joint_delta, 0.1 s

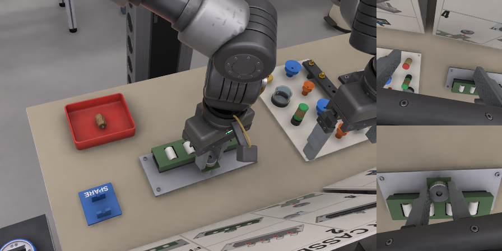R joints 76 13 -105 77 -69 -10 -42, 532 -122 53, 0 0 -100, 27 -96 0, 27. L joints 47 -15 -17 64 7 -112 16, 631 44 178, 0 0 -100, 0 -100 0, 110. Torso joints 892. Camera 856 -351 635, -54 29 -79, 33 94 12

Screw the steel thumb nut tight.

R475504551487465472762473
